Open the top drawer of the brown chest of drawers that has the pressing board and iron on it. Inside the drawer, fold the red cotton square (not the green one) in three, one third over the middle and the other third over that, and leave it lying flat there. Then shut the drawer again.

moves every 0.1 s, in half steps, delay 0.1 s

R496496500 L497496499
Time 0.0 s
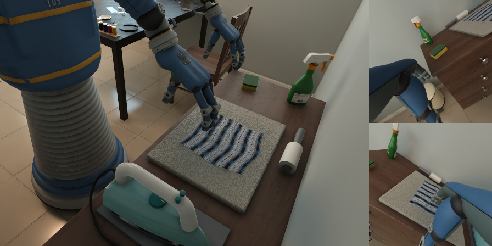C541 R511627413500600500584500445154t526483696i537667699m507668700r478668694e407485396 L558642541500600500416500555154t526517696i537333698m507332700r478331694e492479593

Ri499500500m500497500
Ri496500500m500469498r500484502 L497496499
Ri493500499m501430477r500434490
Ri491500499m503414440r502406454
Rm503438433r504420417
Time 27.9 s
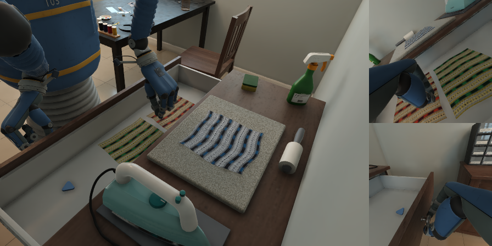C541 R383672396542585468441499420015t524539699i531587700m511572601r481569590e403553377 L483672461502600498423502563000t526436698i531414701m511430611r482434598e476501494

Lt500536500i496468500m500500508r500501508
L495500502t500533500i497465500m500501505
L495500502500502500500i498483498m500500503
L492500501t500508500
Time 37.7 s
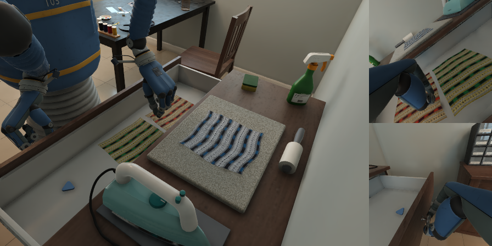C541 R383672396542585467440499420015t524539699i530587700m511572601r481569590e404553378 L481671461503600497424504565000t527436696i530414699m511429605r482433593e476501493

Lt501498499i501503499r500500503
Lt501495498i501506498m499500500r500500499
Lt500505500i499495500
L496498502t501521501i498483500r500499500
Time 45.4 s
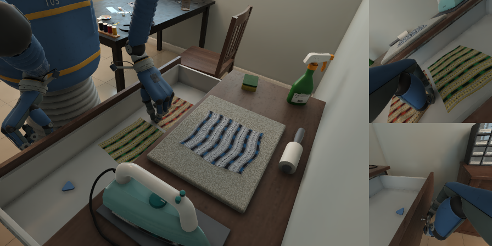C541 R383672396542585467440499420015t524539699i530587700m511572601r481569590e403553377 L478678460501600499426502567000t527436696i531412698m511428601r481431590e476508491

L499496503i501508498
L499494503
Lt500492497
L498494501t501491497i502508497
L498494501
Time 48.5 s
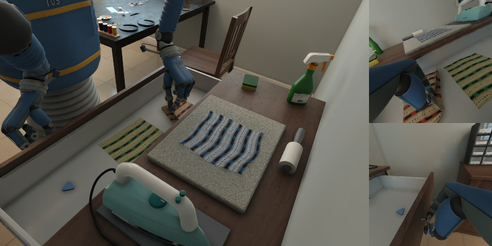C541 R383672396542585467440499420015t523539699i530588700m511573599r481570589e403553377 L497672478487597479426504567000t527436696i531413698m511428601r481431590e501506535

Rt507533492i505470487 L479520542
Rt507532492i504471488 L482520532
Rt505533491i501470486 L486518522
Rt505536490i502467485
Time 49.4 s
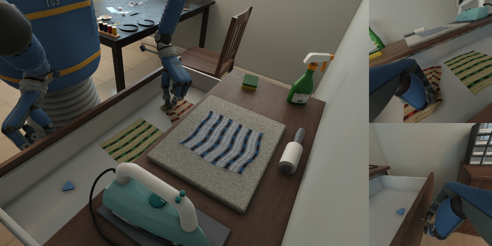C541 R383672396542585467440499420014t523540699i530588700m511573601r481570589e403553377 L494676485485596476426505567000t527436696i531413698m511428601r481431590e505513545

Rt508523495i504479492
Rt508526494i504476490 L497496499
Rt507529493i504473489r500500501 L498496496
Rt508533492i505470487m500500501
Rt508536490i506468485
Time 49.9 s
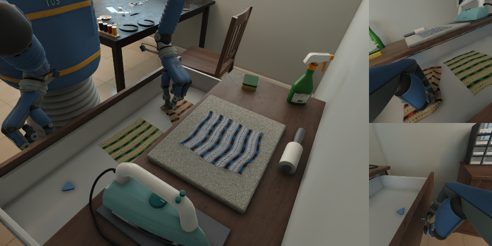C541 R383672396542585468441499420015t524540699i530588700m511572600r481570589e403553377 L494676485485596476426505567000t527436696i531413698m511428601r481431590e505513545

Ri505467485
Rt506532492i503470487
Rt506531492i503472488
Rt507526494i504477491m500500499
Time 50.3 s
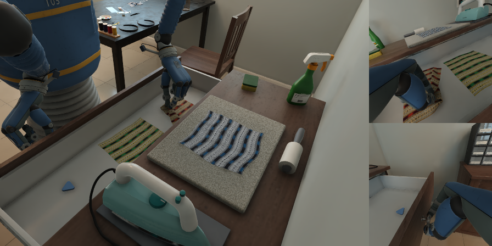C541 R383672396542585468441499420014t523540699i530588700m511573601r481570590e403553377 L494676484485596476426505567000t527436696i531413698m511428601r481431590e505512545

Rt508529493i505473489
Rt508532492i505470487m500499500
Rt508535491i506467486m500500501 L493492490504500498500
Rt506533491i502469486 L486484473506500495500
Rt503534491i497468485 L480474454511500491500
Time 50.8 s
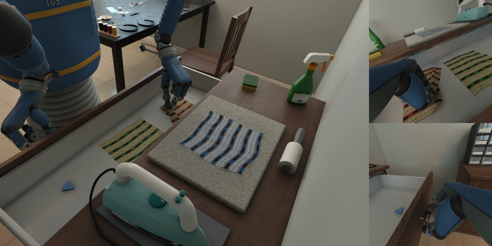C541 R383673397542585468440499420014t527540699i537588701m511572601r481570590e403554377 L493676484485596477426505567000t527436696i531413698m511428601r481431590e505512545

Rt506532491i502469486 L472466438514500487500
Rt509533491 L468462429518500486500
Rt510535491i506468486 L464460424519500485500
Rt508532492i504469487 L462464425519500485500
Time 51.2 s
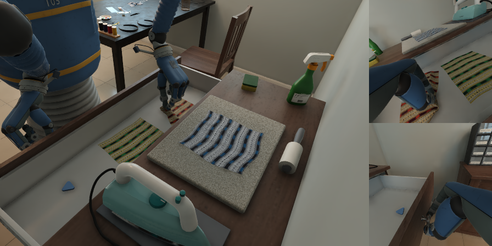C541 R383672396542585468440499420014t524540699i532588700m511572601r481570590e403553377 L491672476491598483426504567000t527436696i531413698m511428601r481431590e500507530

Rt507526494i502475490m500500498r500500499 L454472426519500485500
Rt508524495i503477491m500500499 L447484430518500486500
Rt509527494i505475490 L438500436516500486500
Rt508531493i505472488r500500501 L440512448512502488500
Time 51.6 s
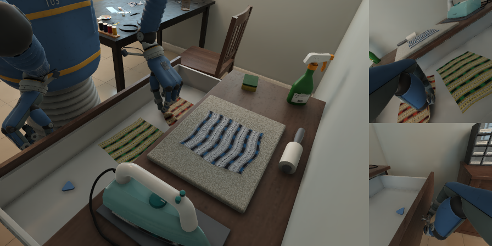C541 R383672396542585468441499420015t524540699i530588700m511573600r481570589e404553377 L485668465498600493426503567000t527436696i531413698m511428601r481431590e487499508

Rt508534491i505469486m500500501 L447520460509502491500
Rt508535490i505467485 L463520475
hold
L488506497
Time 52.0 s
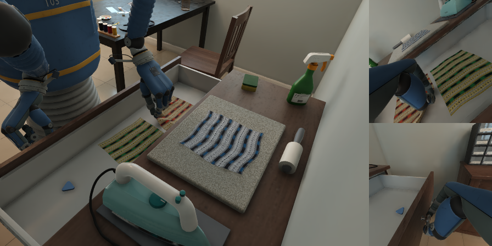C541 R383673396542585468441499419014t525540699i532587700m511573601r481570590e404554377 L478671459502600498426503567000t527436696i531413698m511428601r481431590e476501493

hold
hold
hold
hold
hold
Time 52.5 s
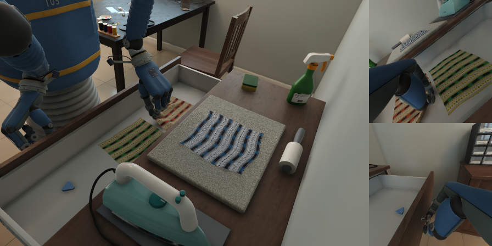C541 R383673396542585468441499420014t525540699i532587700m511573601r481570590e403554377 L477672459502600498426503567000t527436696i531413698m511428601r481431590e475502492

hold
L502498504
hold
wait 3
L519486503495500502500
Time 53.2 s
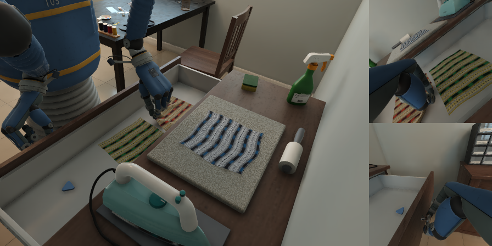C541 R383673396542585468441499420014t525540699i532587700m511573601r481570590e403554377 L477672459502600498426503567000t527436696i531413698m511428601r481431590e475502492

L540476502490500507500
L568464505483500512500
L585460508479500516500
L598462518476500520500
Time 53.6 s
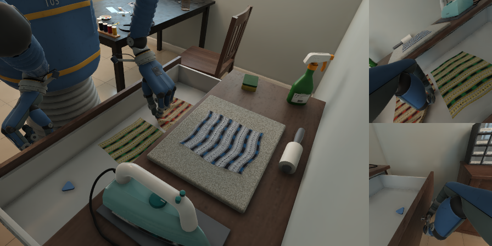C541 R383673396542585468441499419014t525540699i532587700m511573601r481570590e404554377 L481670459500600495426504567000t527436696i531413698m511428601r481431590e479500498

L603470529472500521500
L601482545472500521500
L593496561473498519500
L576510578476498515500
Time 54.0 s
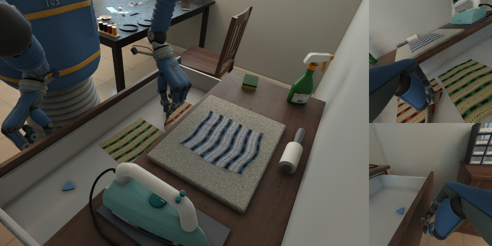C541 R383673396542585468441499419014t525540699i532587700m511573601r481570590e403554377 L495665460490598483426504567000t527436696i531413698m511428601r481431590e495499522

L555522589479498512500
L523528591
L493530587493498503500
L467526569500498500500
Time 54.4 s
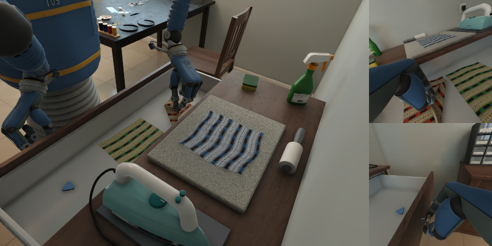C541 R383673397542585468441499420014t525540699i532588700m511573601r481570590e403554377 L504667471483595473426506567000t527436696i531413698m511428601r481431590e505507550

L452522554503498497500
L447520539506500495500
L446520531508500494500
L454524525e500524471
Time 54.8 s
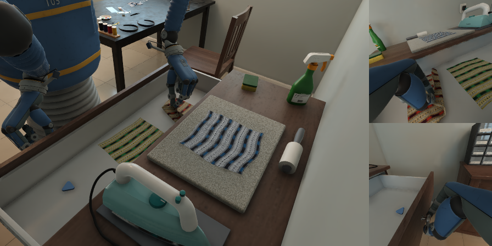C541 R383673397542585468441499420014t525540699i532588700m511573601r481570590e403554377 L499671481483595472425507566000t527436696i531413698m511428601r481431590e507511556

L463524521507500497500e500526476
L478518514e501518482
Le500512491
hold
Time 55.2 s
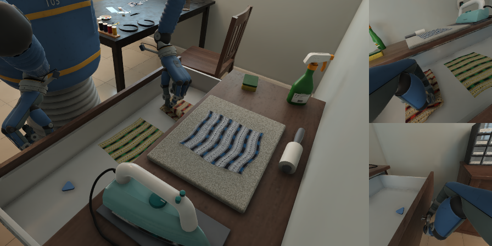C541 R383673397542585468441499420014t525540699i532588700m511573601r481570590e403554377 L493675484486596475425506566000t527436696i531413698m511428601r481431590e507514552

hold
hold
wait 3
L497496499
hold
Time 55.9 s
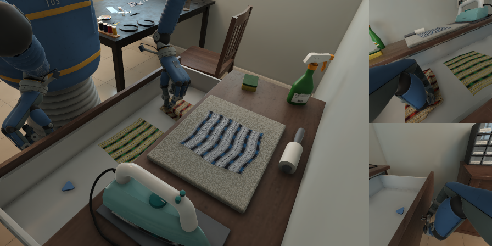C541 R383673397542585468441499420014t525540699i532588700m511573601r481570590e403554377 L493676485486596476425505566000t527436696i531413698m511428601r481431590e507515552

hold
L497496497i501507498
L498496495t501492498m500500501
L496496495t501496499i500503499m500500503r501501504
L496498500t500505501i499495501m499502511r501502508
L495498504t500511502i498490502m499501511r501504514
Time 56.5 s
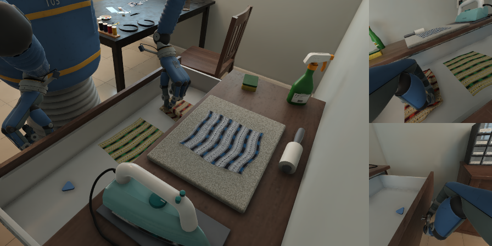C541 R383673396542585468441499420014t525540699i532588700m511573601r481570590e403554377 L493676484485596476425505566000t527436696i531413698m511428603r481432592e507515551

L494498507t500511502m500501507r500504511
L494496507t500511501i498490501m500500503r500501508
L494496507t500504500i499496500m500500504
Rt508534491r500499500 L494496507t500507500i499493500
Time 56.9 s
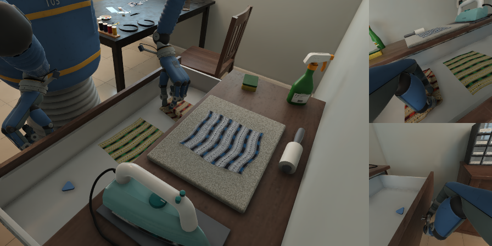C541 R383673397542585468441499420014t525540699i532588700m511573601r481570590e403554377 L492676485486596476425506566007t526449698i529402700m511429613r482436605e507515551

L494498507t500503500i500497500m500500504r500500501
L494498507t500508500i499493500m500500503
L495496509t500503500i499497500m500500503
L501490517503500497500t500510500i498490500m500501502
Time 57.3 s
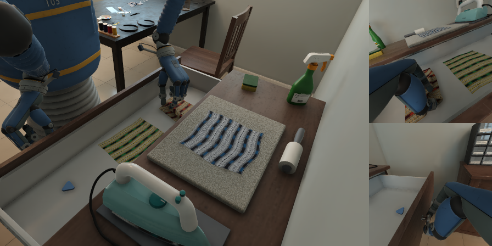C541 R383673397542585468441499420014t525540699i532588700m511573601r481569590e403554377 L492676486486596476425506566016t526455698i528396700m511429618r482435606e507515552

L509482525508500494500t500516500i498483500
L512472521513500490500t500519500i499482500
L511464510517500488500t500513500
L507458501520500487500
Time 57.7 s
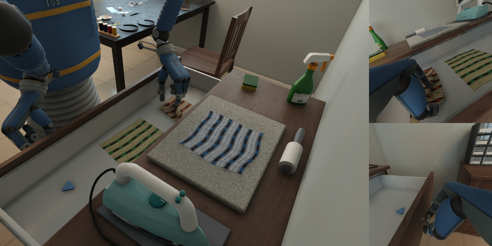C541 R383673397542585468441499420014t525540699i532588700m511573601r481569590e403554377 L493674489488597479425505566042t526472698i527378700m511430619r482435606e506512552

L506456493521500484500
L503460492520500487500
L501468493517500488500
L500478496
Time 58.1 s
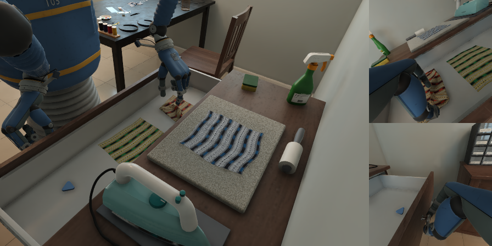C541 R383673396542585468441499420014t525540699i532588700m511573601r481569590e403554377 L495668489495599488426504567046t526475698i527376700m511430619r482435606e502503540

L499486498506502495500
L500492500
hold
hold
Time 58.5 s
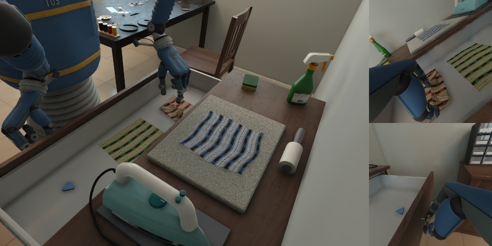C541 R383673396542585468441499420014t525540699i532588700m511573601r481569590e403554377 L495666489498600492426504567046t526475698i527376700m511430619r482435606e499498534

hold
Rt509534491i505466484
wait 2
L500498476499498498500
L501498449499496494500
L506500410500496491500
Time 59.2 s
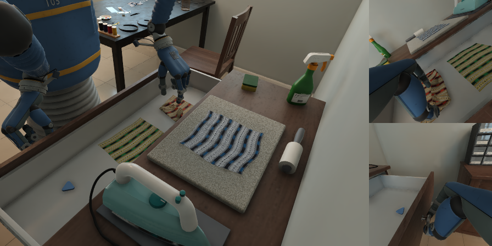C541 R383673396542585468441499419014t525540699i530587700m511573601r481569590e403554377 L495666488498600492426504567046t526475698i527376700m511430619r482435606e499498534

L508500380501494487500
L510500360501494487500
L509500354498494486500
L509510369499494487500
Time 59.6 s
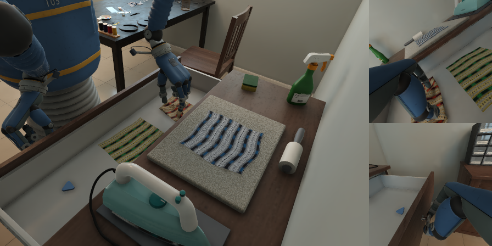C541 R383673396542585468441499419014t525540699i530587700m511573601r481569590e404554377 L497667471504600493424508565046t526475698i527376700m511430619r482435606e494499520

L510524395497496488500
L509540437
L512546477
L508536514498500496500
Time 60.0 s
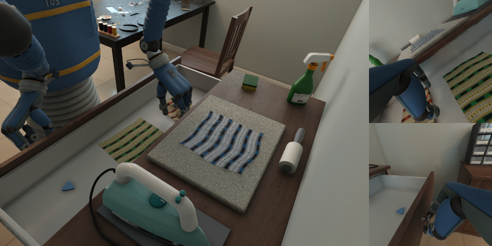C541 R383673396542585468441499419014t525540699i530587700m511573601r481569590e404554378 L499671456509599493423511563046t526475698i527376700m511430619r482435607e486503505

L506522539
L504508553
L501502561
L501498561
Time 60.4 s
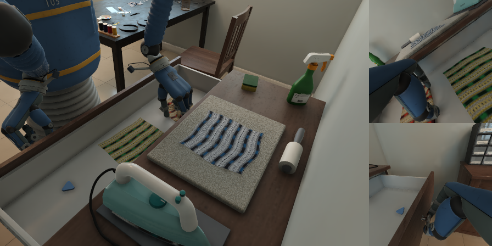C541 R383673396542585468441499419014t525540699i530587700m511573601r481569590e404554377 L500675460510599492423513563046t526475698i527376700m511430619r482435607e488509505

L499498562
L500496559
L499498562
L501498561
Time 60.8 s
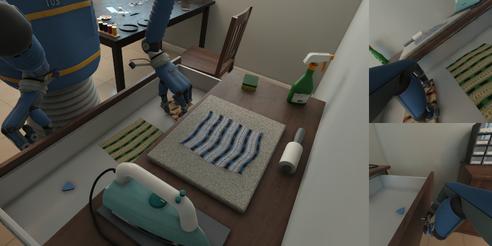C541 R383673396542585468441499419014t525540699i530587700m511573601r481569590e403554377 L500675469510599492423513563046t526475698i527376700m511430619r482435607e491509511

L500498559
L501498561
Rt508534491 L501498561
L501498561
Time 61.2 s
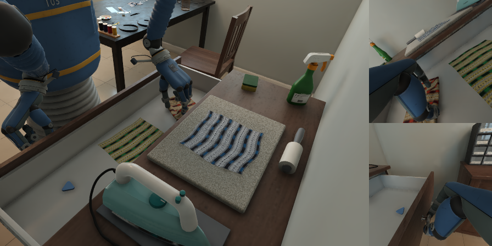C541 R383673396542585468441499419014t525540699i530587700m511573601r481569590e403554377 L501675478510599492423513563046t526475698i527376700m511430619r482435607e494510516

L500498559e521508543
L500498559e521506543
L499492557e519500542
L503472547e509478535
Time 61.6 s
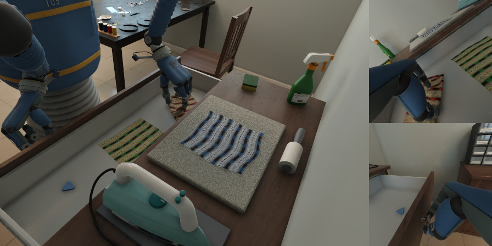C541 R383673396542585468441499419014t525540699i530587700m511573601r481569590e403554377 L501675486510599492423513563046t526475698i527376700m511430619r482435607e497510522

L509450540
L520438550505498506500
L530442568509494511500
L532460578511494515500
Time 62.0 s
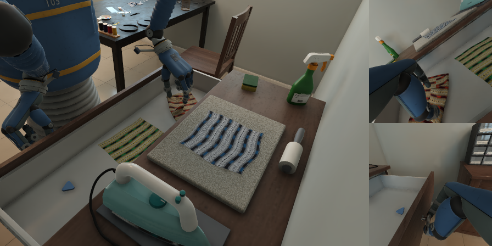C541 R383673396542585468441499419014t525540699i530587700m511573601r481569590e403554377 L503669493509599493423512563046t526475698i527376700m511430619r482435607e499505528

L527476571510494513500
L518488549
L508494527
hold
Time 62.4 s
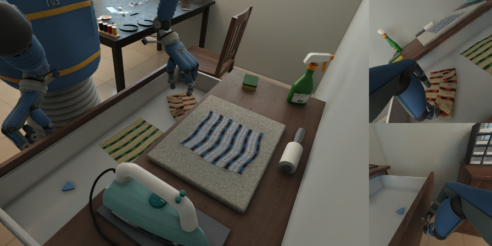C541 R383673396542585468441499419014t525540699i530587700m511573601r481569590e403554377 L507665504503600497421504561046t526475698i527376700m511430619r482435607e499495537

hold
hold
L493502484495500494500
L489510465491500489500
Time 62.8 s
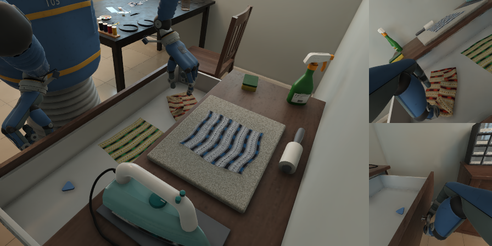C541 R383673396542585468441499419014t525540699i530587700m511573601r481569590e403554377 L507665504503600498421503561046t526475698i527376700m511430619r482435607e499495537

L483522448487500482500
L481530443487500480500
L482534451488500483500
L484536463491500489500
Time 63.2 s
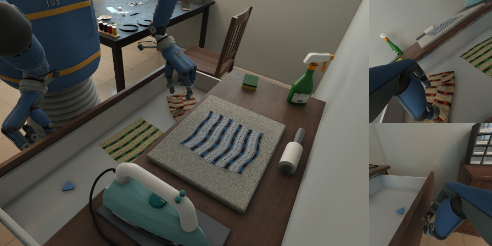C541 R383673396542585468441499419014t525540699i530587700m511573601r481569590e403554377 L506669497511599492421513560046t526475698i527376700m511430619r482435607e500502533

L488536477
L489532485
L494524492
hold
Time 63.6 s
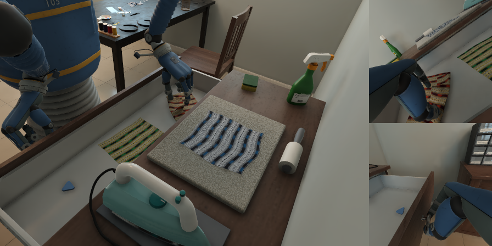C541 R383673396542585468441499419014t525540699i530587700m511573601r481569590e403554377 L504674493514598489422518560046t526475698i527376700m511430619r482435607e500512529

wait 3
Rt507533492
hold
L495498494
L494500481t501500500
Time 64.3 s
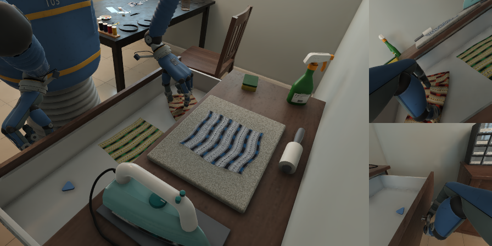C541 R383673396542585468441499419014t524540699i530587700m511573601r481569590e403554377 L504675493514598489422518560046t526475698i527376700m511430619r482435607e501514528

L492500467
L490500454
L491498445
L490498443
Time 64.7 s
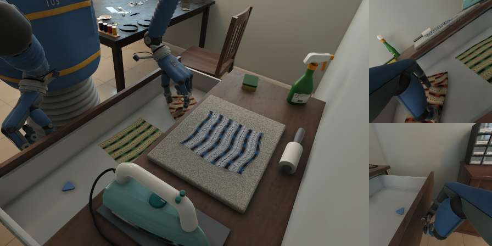C541 R383673396542585468441499419014t524540699i530587700m511573601r481569590e403553377 L503676489514598489422517560046t525475698i527376700m511430619r482435607e500514526

L489498441
L487498442t502500500
L488498444
L489498446
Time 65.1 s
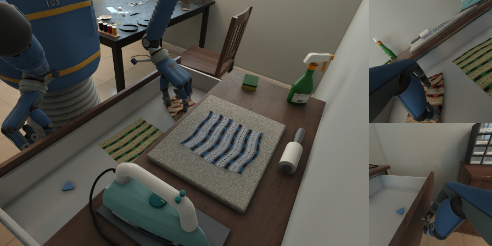C541 R383673396542585468441499419014t524540699i530587700m511573601r481569590e403553377 L502676481514599490422517560046t526475698i527376700m511430619r482435607e497514520

L494488457t500490500i500509500
L497468473500502500500t500487500i500512500
L509456490504506505500t500487500i501512500
L523456503510512513500t500489500i501512500
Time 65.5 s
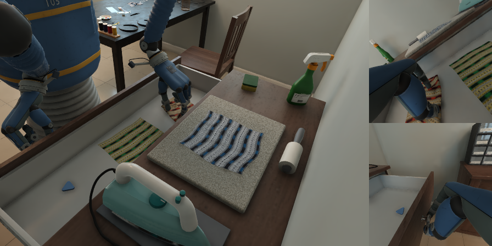C541 R383673396542585468441499419014t524540699i530587700m511573601r481569590e403553377 L501675473514599490422517560035t527467698i527383700m511430619r482435607e495513515

L533466509514516518500t500497500i501506500
L536476512514516518500t499497500i500505500
L527482512511512515500t500501500
Lt500496499i500505499m500500499r500500498
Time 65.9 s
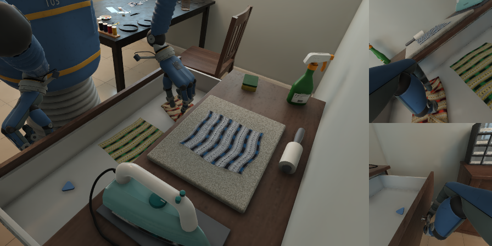C541 R383673396542585468441499419014t524540699i530587700m511573601r481569590e403553377 L504670474506600495425508566022t527459698i528393700m511430619r482435607e494501519

Lt500497500i500501500m500500501r499500500
L501494502t500497499i500504499m500499500r500500499
Lt500493499i501508498m500500496r500500496
Lt500500501i500499500m499500500r500500501
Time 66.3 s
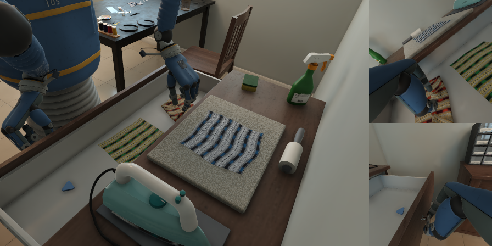C541 R383673396542585468441499419014t524540699i530587700m511573601r481569590e403554377 L506669475502600498427503568017t527456698i528395700m511430619r481435606e494498521

Lt500501501
L499502498500504500500t500511501i498486501m500500503r500500503
L501508493503510501500t500509500
L504518489503518501500
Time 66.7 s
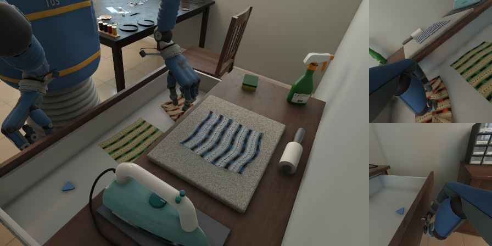C541 R383673396542585468441499419014t524540699i530587700m511573601r481569590e403553377 L506669475502600498427503568019t527457698i528394700m510430619r481435606e494498521

L509524485503520503500
L511528484503518503500
L511528486
L510528489501508502500
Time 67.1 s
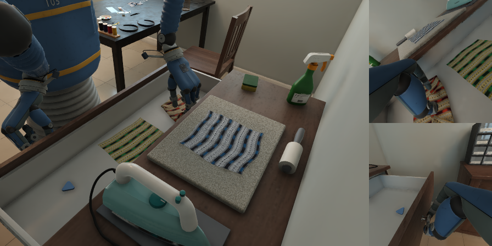C541 R383673396542585468441499419014t524540699i530587700m511573601r481569590e403553377 L507672473501600499433501575029t526464698i527387700m511430620r482435606e495500522

L511526491501504502500
L508520494t500503500i499497500
L504512500500504500500
L498504505500504500500t500505500i499495500
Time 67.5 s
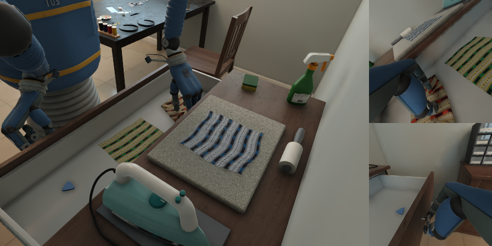C541 R383673396542585468441499419014t524540699i530587700m511573601r481569590e403553377 L509677471499600501436499577030t526464698i527386700m511430620r482435606e496504522

L495500509500506500500
L495498509500506500500t500505500i500495500
L495498509500506500500
L496498511499506498500t500505500i500495500
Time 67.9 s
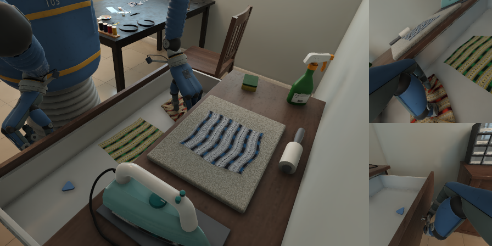C541 R383673396542585468441499419014t524540699i530587700m511573601r481569590e403554377 L509678472499600501438499579038t526469698i526381700m511430620r482435606e497505523

L496498511499506498500i500495500
L496498511500506500500t500506500i500493500
L496496511500506500500t500504500
L495496509500506500500t500505500i500495500
